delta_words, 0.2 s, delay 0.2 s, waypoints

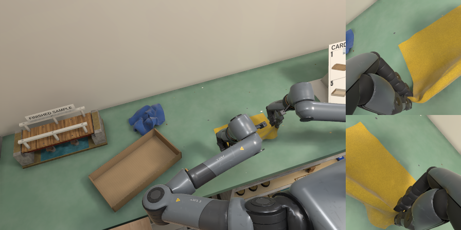R 365 946 701, 13 96 -24, -47 28 84, 0, tips 16 39 124, 24 52 125, 6 50 125, -13 48 121. L 166 944 585, 12 96 -25, 44 -28 -85, 0, tips 15 -41 124, 24 -52 126, 6 -48 125, -13 -47 121. Camera 1027, -5 77 63, 100 7 0

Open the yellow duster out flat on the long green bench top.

R down 11 tipaway 1 tipleft 1t503519493i499488495m500494497r499501500 L down 18 near 4 tipaway 1t503482493i499513495m500504498r500500500
